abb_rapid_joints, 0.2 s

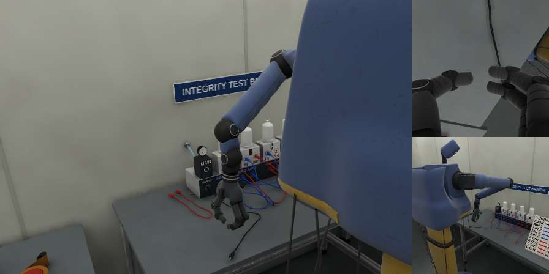R joints 81 15 -120 114 -56 -20 -3, 503 73 77, -2 14 -99, -99 -13 0, 24, tips 0 -24 158, 15 22 160, -15 22 160. Torso joints 934. Base. Camera -361 719 799, 79 -52 -32, -57 -82 -6
MoveAbsJ [81.4,14.5,-119.6,114.2,-55.5,-20.3,-3.2], vmax, fine, tool0;
g_MoveTo 23.6;
Set_thumb [0.0,-23.7,158.5];
Set_index [15.2,22.3,160.2];
Set_middle [-15.2,22.3,159.9];
Set_torso [934.2];
Set_base [0.0,0.0,0.0];

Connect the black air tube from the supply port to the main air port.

MoveAbsJ [81.2,10.7,-121.0,115.7,-55.1,-19.5,-15.0], vmax, fine, tool0;
g_MoveTo 23.3;
Set_thumb [0.0,-23.8,158.4];
Set_index [15.2,22.4,160.1];
Set_middle [-15.2,22.4,159.8];
